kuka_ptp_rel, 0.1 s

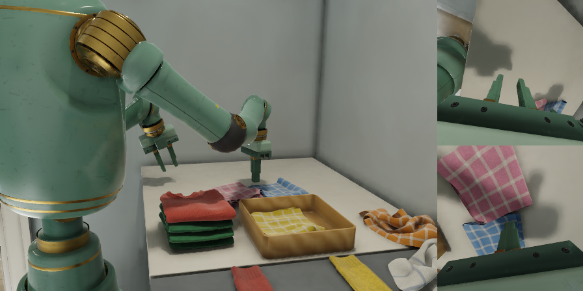R joints 55 10 -50 67 81 -122 94, 542 -118 840, -1 -5 -100, 23 97 -5, 0. L joints 9 7 -37 127 47 -138 -19, 360 92 862, 35 -2 -94, 89 -30 34, 30. Torso joints 348. Base. Camera -233 -977 1222, 58 78 -24, 81 -59 1

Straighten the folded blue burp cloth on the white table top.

R: PTP_REL {A1 0.21, A2 -0.35, A3 -0.15, A4 -0.55, A5 0.02, A6 -0.21, A7 0.11}
